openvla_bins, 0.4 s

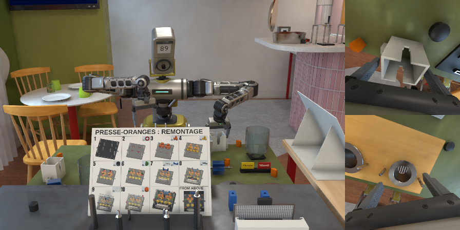R -143 32 1647, 3 95 31, -88 17 -44, 96. L 252 120 1797, -2 80 59, -99 5 -10, 108. Base. Camera 762, -2 -95 -31

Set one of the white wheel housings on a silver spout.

127 125 128 128 128 128 223 128 131 129 128 127 128 251 128 128 128
